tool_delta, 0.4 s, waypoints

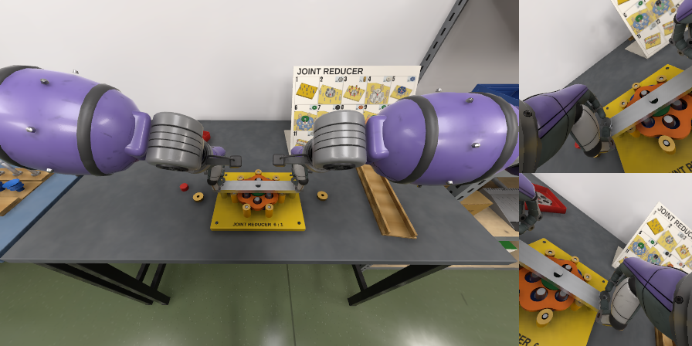R 96 338 308, -1 100 0, 0 0 100, 9, tips 17 29 107, 18 62 108, 6 45 63, -10 43 55. L -104 340 309, 0 100 0, 0 0 -100, 9, tips 17 -29 107, 18 -63 108, 6 -44 67, -10 -41 60. Base. Head 0 45. Camera 417, 0 71 71, 100 0 0

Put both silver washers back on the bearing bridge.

R501500501500500500491t500504498i501494497m500500500r500500500 L500501501500500500497t500499498i501503498m500499500r500500500 E501500
